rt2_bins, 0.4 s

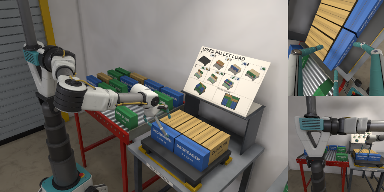R 331 -588 957, 53 -8 -85, -84 12 -53, 124, tips 0 -57 200, 65 37 200, -64 37 199. Base. Camera -515 -1198 1674, 67 59 -46, 66 -75 0

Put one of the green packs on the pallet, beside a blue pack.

0 129 184 132 135 181 130 101 128 131 128 123 125 128 133 125 128 128 128 128
